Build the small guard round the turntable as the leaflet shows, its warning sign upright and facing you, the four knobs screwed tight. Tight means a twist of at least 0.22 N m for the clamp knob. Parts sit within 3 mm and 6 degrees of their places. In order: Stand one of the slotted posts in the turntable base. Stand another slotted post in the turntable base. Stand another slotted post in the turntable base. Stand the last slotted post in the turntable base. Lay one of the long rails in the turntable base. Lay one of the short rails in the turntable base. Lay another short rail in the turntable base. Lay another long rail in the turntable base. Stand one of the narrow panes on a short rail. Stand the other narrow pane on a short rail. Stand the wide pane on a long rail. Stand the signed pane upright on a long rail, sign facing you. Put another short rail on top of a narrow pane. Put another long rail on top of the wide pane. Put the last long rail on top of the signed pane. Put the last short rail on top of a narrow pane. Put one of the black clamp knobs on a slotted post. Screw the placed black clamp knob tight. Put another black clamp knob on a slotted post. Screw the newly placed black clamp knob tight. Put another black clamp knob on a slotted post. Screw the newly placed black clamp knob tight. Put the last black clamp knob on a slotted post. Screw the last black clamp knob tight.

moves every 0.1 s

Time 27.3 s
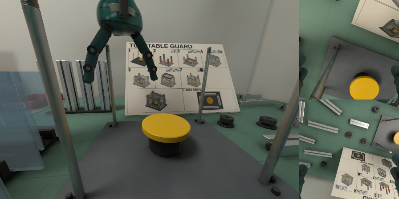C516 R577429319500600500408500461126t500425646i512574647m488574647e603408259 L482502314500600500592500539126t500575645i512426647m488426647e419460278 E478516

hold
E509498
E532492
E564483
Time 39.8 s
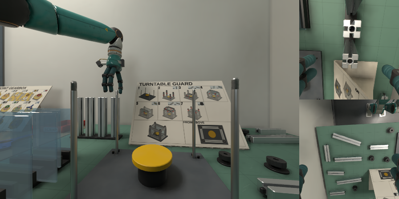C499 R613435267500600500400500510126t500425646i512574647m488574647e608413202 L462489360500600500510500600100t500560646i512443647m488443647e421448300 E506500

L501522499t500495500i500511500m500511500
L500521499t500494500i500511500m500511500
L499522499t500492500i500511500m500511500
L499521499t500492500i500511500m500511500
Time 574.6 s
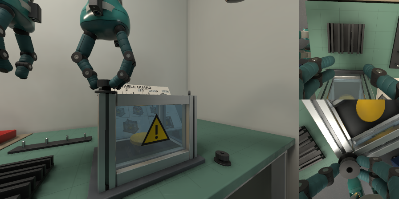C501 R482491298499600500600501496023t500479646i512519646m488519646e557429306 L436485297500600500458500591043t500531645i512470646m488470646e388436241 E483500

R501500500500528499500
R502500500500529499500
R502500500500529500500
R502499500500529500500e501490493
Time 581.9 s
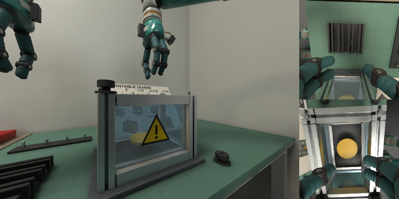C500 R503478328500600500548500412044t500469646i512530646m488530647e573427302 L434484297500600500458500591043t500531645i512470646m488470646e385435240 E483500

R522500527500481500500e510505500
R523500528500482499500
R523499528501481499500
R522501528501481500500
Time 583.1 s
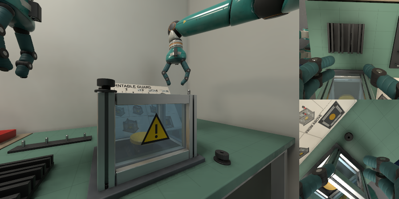C501 R534481364500600500597500475044t500469646i512530646m488530647e581439308 L436485297500600500458500591043t500531645i512470646m488470646e388436241 E483500

R506528508501494500500e507508502
R502534504
R499538501500499500500
R499542500
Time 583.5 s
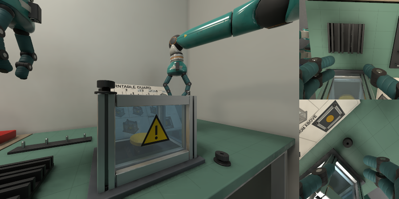C500 R532495365500600500598500481044t500469646i512530646m488530647e580443309 L434484297500600500458501591043t500531645i512470646m488470646e385435240 E483500

R500540501
R501540500
R500539500
R500537500
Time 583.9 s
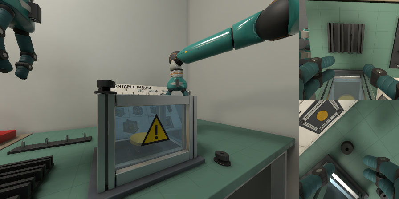C500 R532513366500600500598500480044t500469646i512530646m488530647e583450311 L434484297500600500458500591043t500531645i512470646m488470646e385435240 E483500

R499534499
R500529499
R500524499
R500518499
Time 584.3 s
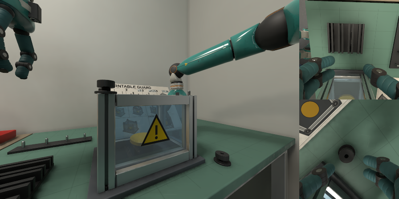C500 R532526365500600500598500481044t500469646i512530646m488530647e583456312 L434484297500600500458500591043t500531645i512470646m488470646e385435240 E483500

R499512500
R500506500
R500502500
hold
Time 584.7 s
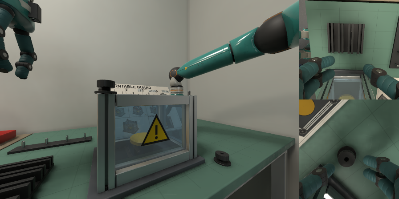C500 R532529365500600500598500481044t500469646i512530646m488530647e583457312 L434484297500600500458500591043t500531645i512470646m488470646e385435240 E483500

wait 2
R500501501
R500503501
R499504501
R499505500
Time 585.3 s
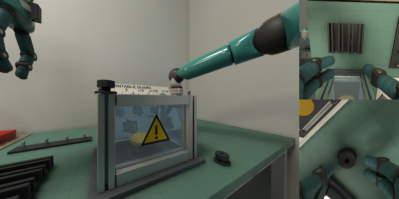C500 R532531365500600500598500481044t500469646i512530646m488530647e583458313 L434484297500600500458500591043t500531645i512470646m488470646e385435240 E483500

R499506500
R499506500500499500500
R499505500
R499505500
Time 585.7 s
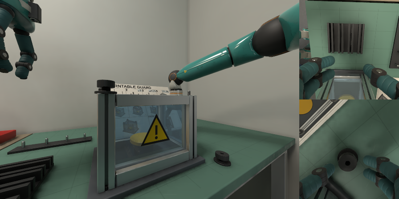C500 R531533365500600500598500481044t500469646i512530646m488530647e582459313 L434484297500600500458500591043t500531645i512470646m488470646e385435240 E483500

R499505500
R500505501
R500505501
R500506500
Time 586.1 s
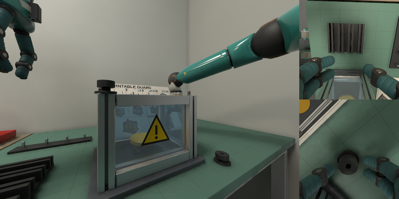C500 R531535366500600500598500481044t500469646i512530646m488530647e582460313 L434484297500600500458500591043t500531645i512470646m488470646e385435240 E483500

R500505500
R501504500
hold
hold
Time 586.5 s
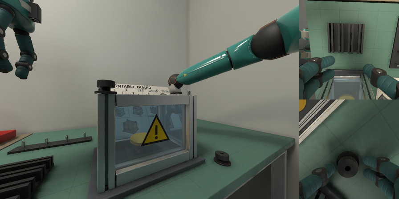C500 R531537366500600500598500481044t500469646i512530646m488530647e582461314 L434484297500600500458500591043t500531645i512470646m488470646e385435240 E483500

hold
Rt500505500i500496500m500495500
hold
Rt500505500i500496500m500495500
Rt500505500i500496500m500495500
Rt500505500i500496500m500495500
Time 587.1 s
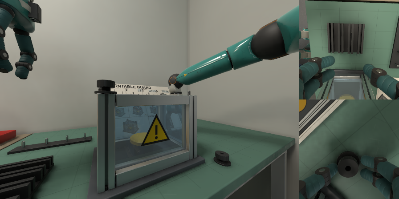C500 R531537366500600500598500481033t500475646i512525646m488524647e582461313 L434484297500600500458500591043t500531645i512470646m488470646e385435240 E483500

Rt500505500i500496500m500495500
Rt500505500i500496500m500495500
Rt500503500i500496500m500495500
Rt500503499i500499500m500498500
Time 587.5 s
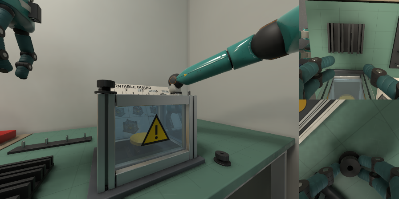C500 R531537366500600500598500481025t500479646i512522647m488520647e582461314 L434484297500600500458500591043t500531645i512470646m488470646e385435240 E483500

Rt500508497i500496499m500495498
Rt500513495i500492498m500492497
Rt500514495i500491497m500491496
Ri500489496m500490496
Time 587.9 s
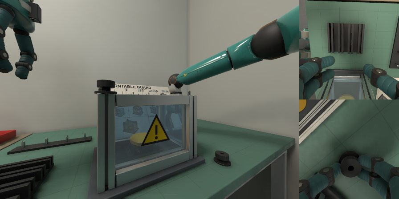C500 R531537366500600500598500481023t500481645i512522646m488519646e582461313 L434484297500600500458500591043t500531645i512470646m488470646e385435240 E483500

Ri500489497
Ri500490497m500490497
hold
hold
R500496500500499500500
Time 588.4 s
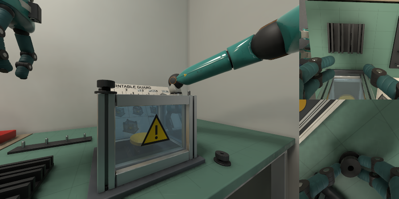C500 R531537366500600500598500481023t500481645i512521646m488519646e582461313 L434484297500600500458500591043t500531645i512470646m488470646e385435240 E483500

R500493500500497500500
R500489500500496500500
R500486500500495500500
R500481500500493500500
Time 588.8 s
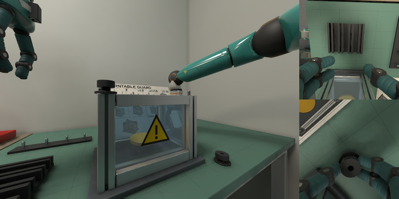C500 R531532366500600500599500487023t500481645i512521646m488519646e582459313 L434484297500600500458500591043t500531645i512470646m488470646e385435240 E483500

R500478500500491500500
R500474501500490500500
R500471501500488500500
R500471501500486500500
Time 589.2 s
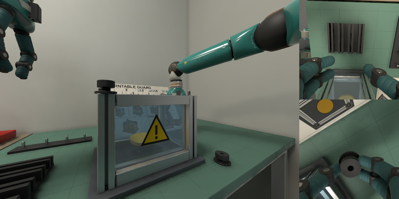C500 R531521366500600500600500503023t500481645i512521646m488519646e583455312 L434484297500600500458500591043t500531645i512470646m488470646e385435240 E483500

R500474501500485500500
R500476501500484500500
R500478500499482500500
R500478499499482500500
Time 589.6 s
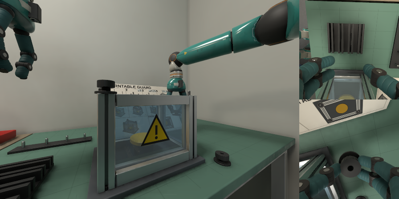C500 R532510366499600500596501527023t500481645i512521646m488519646e582452311 L434484297500600500458500591043t500531645i512470646m488470646e385435240 E483500

R500478499500482500500e499489497
R501478500500482500500
R500477500500482500500
R500477500500482500500
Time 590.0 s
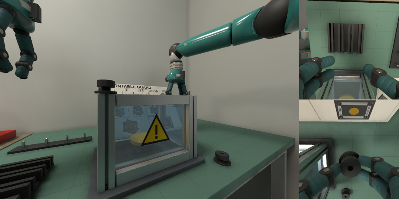C500 R532500366499600500585501552023t500481645i512521646m488519646e581448310 L434484297500600500458500591043t500531645i512470646m488470646e385435241 E483500

R500477500500482500500
R500478500500482500500
R500478499500482500500
R500478499500482500500
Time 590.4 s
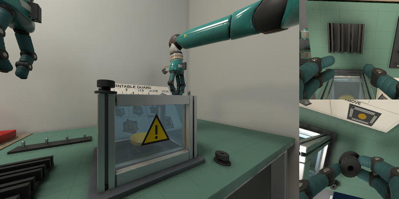C500 R532491366499600500568501574023t500481645i512521646m488519646e580445310 L434484297500600500458500591043t500531645i512470646m488470646e385435240 E483500

R499478499500482500500
R498480499500481499500
R497483499500481499500
R495486497501482500500
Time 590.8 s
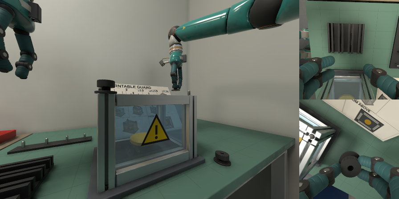C500 R531482365500600499544501590023t500481645i512521646m488519646e577442310 L434484297500600500458500591043t500531645i512470646m488470646e385435240 E483500

R492490495500482500500
R490494494500482500500
R488498493500482500500
R487499492500482500500
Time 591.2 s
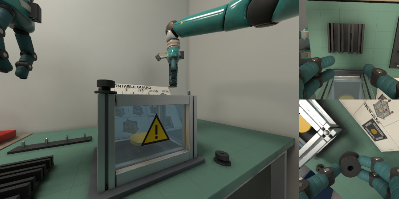C500 R527479363500600500518500598023t500481645i512521646m488519646e575441310 L434484297500600500458500591043t500531645i512470646m488470646e385435240 E483500

R487500492500482500500
R488500492500482500500e497497499
R487501492500482500500
R487500492500482500500
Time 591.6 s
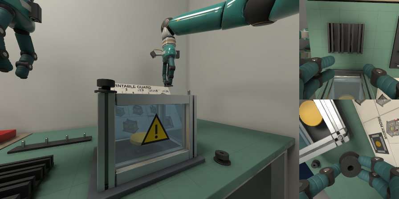C501 R524480360500600500490500600023t500481645i512521646m488519646e576441310 L436485297500600500458501591043t500531645i512470646m488470646e388436241 E483500

R487499492500482501500
R487500492500482500500
R488500493500482500500
R490502494500485500500
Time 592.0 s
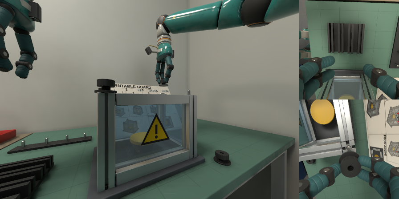C501 R518479357500600500463500593023t500481645i512521646m488519646e574441311 L436485297500600500458500591043t500531645i512470646m488470646e388436241 E483500

R492504495500489500500
R496508497500493500500
R499511499
R500511500
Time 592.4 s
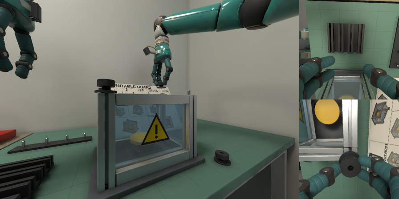C501 R516483355500600500453500588023t500481645i512521646m488519646e574443312 L436485297500600500458500591043t500531645i512470646m488470646e388436241 E483500

R500508500
hold
R500501500
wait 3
R499501500
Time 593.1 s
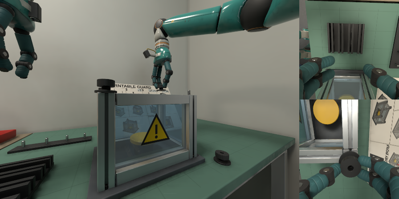C501 R516485355500600500453500588023t500481645i512521646m488519646e575444312 L436485297500600500458500591043t500531645i512470646m488470646e388436241 E483500

R499502500499500500500
R499503500t500512496i500489496
R500503500
R500502500
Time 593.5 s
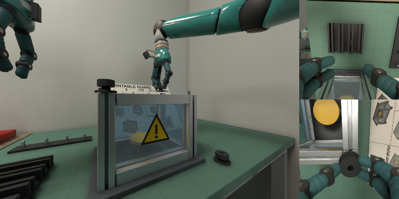C501 R516486355500600499453501588023t500480645i512521646m488519646e575444312 L436485297500600500458500591043t500531645i512470646m488470646e388436241 E483500

R500502500
R500503500
R500503500
R500503500
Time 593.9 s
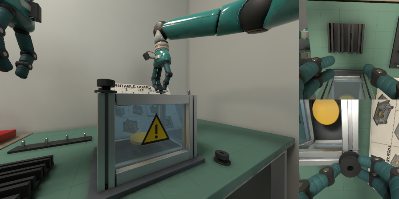C501 R516487355500600499453500588023t500480645i512521646m488519646e575445312 L436485297500600500458500591043t500531645i512470646m488470646e388436241 E483500

R500502500
R500502500
R500503500
R500504500
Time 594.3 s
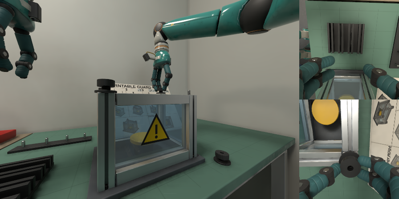C501 R516488355500600499453500588023t500480645i512521646m488519646e575445312 L436485297500600500458500591043t500531645i512470646m488470646e388436241 E483500

R500504500
R500503499
R500503499
R500502500
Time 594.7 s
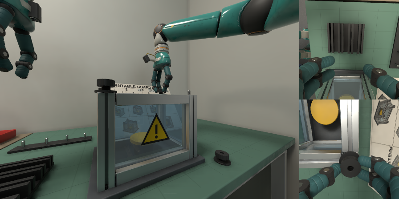C501 R516490355500600500453500588023t500481645i512521646m488519646e575446313 L436485297500600500458500591043t500531645i512470646m488470646e388436241 E483500

R500502499
R500504499
R500500500
hold
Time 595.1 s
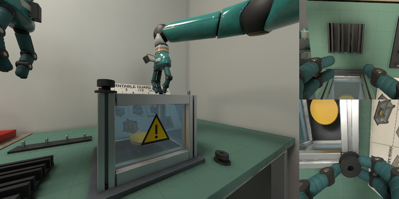C501 R516490355500600499453500588023t500481645i512521646m488519646e575446313 L436485297500600500458500591043t500531645i512470646m488470646e388436241 E483500

hold
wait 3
R500500499500501500500
R500500499500508500500
R500501499500518500500
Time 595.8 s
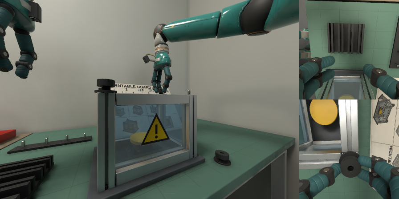C501 R516490355500600499455500589023t500481645i512521646m488519646e576446313 L436485297500600500458500591043t500531645i512470646m488470646e388436241 E483500

R500500499500530500500
R500500499500538500500
R499501499500542500500
R499500499500543500500
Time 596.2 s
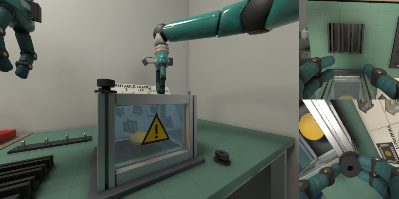C501 R516490355499600500509500600023t500481645i512521646m488519646e576445312 L436485297500600500458500591043t500531645i512470646m488470646e388436241 E483500

R499500499499544500500
R499501499499544500500
R499501499500543499500
R499500499500543499500
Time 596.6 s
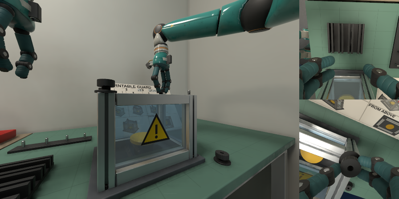C501 R515490355500600500568500574023t500481645i512521646m488519646e575444312 L436485297500600500458500591043t500531645i512470646m488470646e388436241 E483500

R499500500500543500500
R500501500500543500500
R500501500500544500500
R500500500500544500500
